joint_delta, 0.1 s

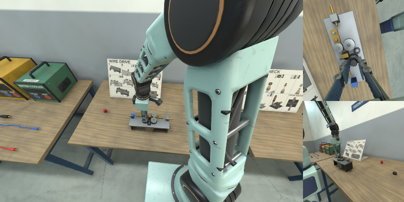R joints -39 17 -5 125 3 39 122, 343 217 134, -1 0 -100, -100 -1 1, 26. Torso joints 380. Base. Camera -3 143 692, 64 6 -76, 10 -100 0

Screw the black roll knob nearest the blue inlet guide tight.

R519499520501493498411510 B500500500
